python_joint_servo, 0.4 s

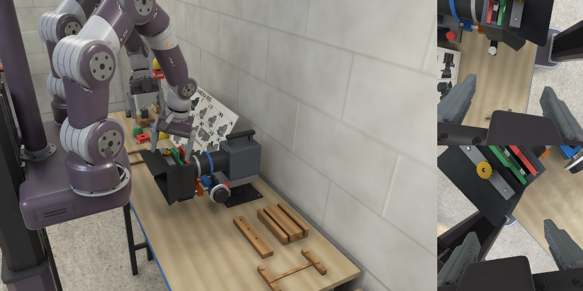R joints -28 4 35 113 25 33 -50, 291 -8 299, -14 18 -97, 82 -53 -21, 94. L joints 33 1 39 110 25 47 -144, 309 270 314, -1 -37 -93, -100 3 0, 94. Torso joints 855. Base. Camera -12 -923 823, 40 79 -47, 89 -45 1
right.servo_j([-0.492, 0.068, 0.602, 1.979, 0.429, 0.569, -0.865])
right.gripper.move(0.094)
left.servo_j([0.578, 0.016, 0.675, 1.913, 0.434, 0.813, -2.519])
left.gripper.move(0.094)
torso.move(0.855)
base.move(0.000, 0.000, 0.000)

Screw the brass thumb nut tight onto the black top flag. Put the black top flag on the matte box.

right.servo_j([-0.202, -0.155, 0.732, 2.085, 0.630, 0.598, -1.827])
left.servo_j([0.577, 0.022, 0.681, 1.911, 0.437, 0.803, -2.523])
torso.move(0.858)
